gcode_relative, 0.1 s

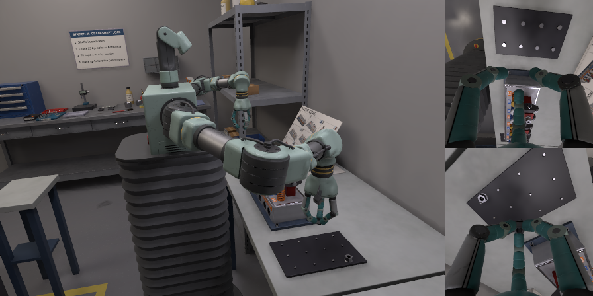R 422 -384 118, 0 0 -100, -44 90 0, 11, tips 0 -13 146, 12 7 145, -12 7 146. L 377 357 222, 0 0 -100, 82 57 0, 38, tips 0 27 147, 24 -14 147, -23 -13 147. Base. Camera 34 -1056 625, 15 93 -34, 98 -18 -6

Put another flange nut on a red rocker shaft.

T1 G91 G1 X0.8 Y21.2 Z11.8 A0.0 B0.0 C1.8 S0.0
